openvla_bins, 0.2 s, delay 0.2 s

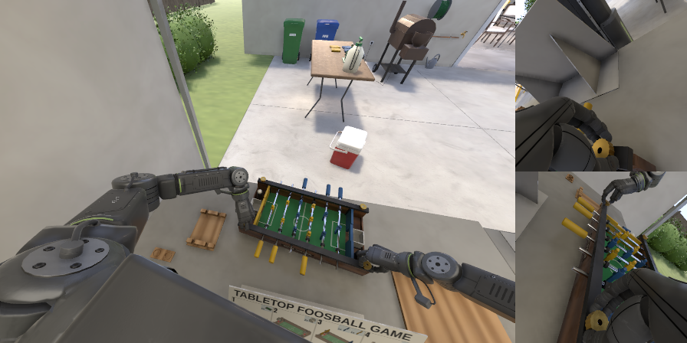R 368 317 580, 0 66 75, -78 -48 41, 17, tips 12 23 104, 20 51 105, 4 54 106, -9 35 47, -18 35 43. L -58 205 681, 0 67 75, -32 -71 63, 17, tips 13 -24 104, 20 -52 105, 5 -55 106, -9 -35 48, -18 -34 43. Base. Camera 747, 0 -66 -75

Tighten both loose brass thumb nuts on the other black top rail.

128 128 128 128 128 128 7 128 128 128 128 128 128 128 128 128 128 128 128 128 128 128 128 128 128 128 128 128 5 128 128 128 128 128 128 128 128 128 128 128 128 128 128 128 128 128 128
